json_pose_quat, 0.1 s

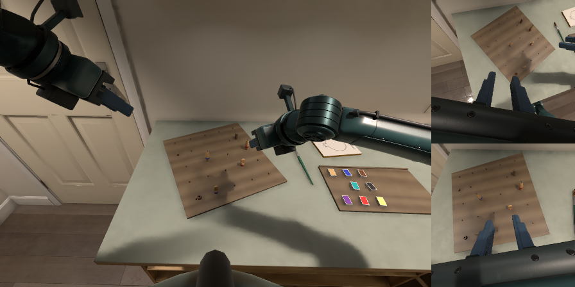R 506 -121 205, 60 24 -76, 36 -93 -1, 32. L 436 184 355, 49 -28 -82, -49 -87 0, 27. Base. Head 0 41. Camera 113 0 544, 75 0 -66, 0 -100 0
{"right": {"position": [0.506, -0.121, 0.205], "rotation": [0.068, -0.923, -0.171, -0.338], "gripper": 0.032}, "left": {"position": [0.436, 0.184, 0.355], "rotation": [0.078, 0.923, -0.244, 0.288], "gripper": 0.027}, "base": [0.000, 0.000, 0.000], "head": [-0.002, 0.719]}

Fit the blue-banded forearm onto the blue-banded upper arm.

{"right": {"position": [0.525, -0.092, 0.180], "rotation": [0.082, -0.913, -0.202, -0.344], "gripper": 0.029}}
